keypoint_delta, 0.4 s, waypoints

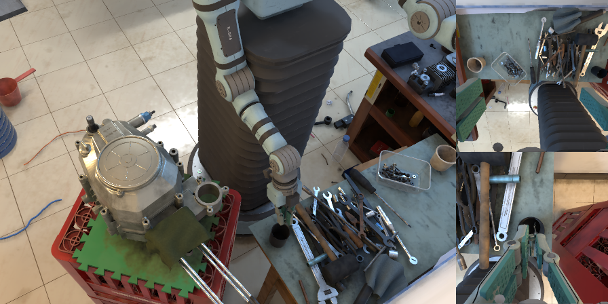R 214 1047 488, 13 97 -22, -86 0 -51, 9. L 612 712 568, 0 100 0, -86 0 -51, 120. Camera 1740, 4 83 56, 100 -5 0

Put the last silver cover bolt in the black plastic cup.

R502521498498500496506500500 L500500500500500500500500500
